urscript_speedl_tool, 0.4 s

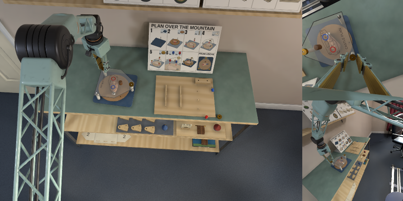R -276 1103 793, 0 100 -1, -83 0 56, 34. Base. Camera 2021, 1 89 46, 100 -1 0

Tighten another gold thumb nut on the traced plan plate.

speedl(in_tool([0.000, 0.000, -0.001, 0.00, 0.00, 0.02]), a=5)
rq_move(227)
set_base([0.000, 0.000, 0.000])
